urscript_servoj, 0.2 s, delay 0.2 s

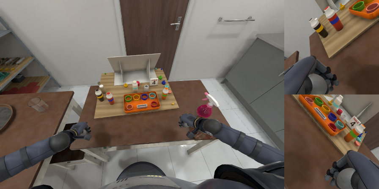R joints -17 63 -20 123 29 -42 28, 371 -287 56, 0 0 -100, 94 35 0, 0, tips 15 66 113, 23 45 123, 5 40 119, -10 43 56, -22 41 51. L joints 2 71 -46 124 9 -50 72, 379 308 55, 0 0 -100, -100 -1 0, 0, tips 15 -58 118, 23 -45 123, 5 -41 120, -11 -43 57, -22 -41 51. Torso joints 746. Base. Camera 124 -7 703, 64 -6 -77, -9 -100 0
servoj([-0.2984, 1.0952, -0.3571, 2.1429, 0.5012, -0.7295, 0.4883]) # right
rq_move(255) # right
set_thumb([0.015, 0.066, 0.113]) # right
set_index([0.023, 0.045, 0.123]) # right
set_middle([0.005, 0.040, 0.119]) # right
set_ring([-0.010, 0.043, 0.056]) # right
set_little([-0.022, 0.041, 0.051]) # right
servoj([0.0321, 1.2454, -0.8110, 2.1671, 0.1545, -0.8744, 1.2575]) # left
rq_move(255) # left
set_thumb([0.015, -0.058, 0.118]) # left
set_index([0.023, -0.045, 0.123]) # left
set_middle([0.005, -0.041, 0.120]) # left
set_ring([-0.011, -0.043, 0.057]) # left
set_little([-0.022, -0.041, 0.051]) # left
set_torso([0.746])
set_base([0.000, 0.000, 0.0000])

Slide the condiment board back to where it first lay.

servoj([-0.0217, 0.9558, -0.3738, 1.9367, 0.5576, -0.8866, 0.5020]) # right
rq_move(0) # right
set_thumb([0.014, -0.010, 0.124]) # right
set_index([0.025, 0.100, 0.126]) # right
set_middle([0.006, 0.105, 0.126]) # right
set_ring([-0.010, 0.040, 0.064]) # right
set_little([-0.021, 0.039, 0.058]) # right
servoj([0.2707, 1.1219, -0.8026, 1.9358, 0.4136, -0.8847, 1.0014]) # left
rq_move(0) # left
set_thumb([0.016, 0.013, 0.123]) # left
set_index([0.025, -0.099, 0.127]) # left
set_middle([0.006, -0.106, 0.125]) # left
set_ring([-0.010, -0.041, 0.065]) # left
set_little([-0.022, -0.040, 0.056]) # left
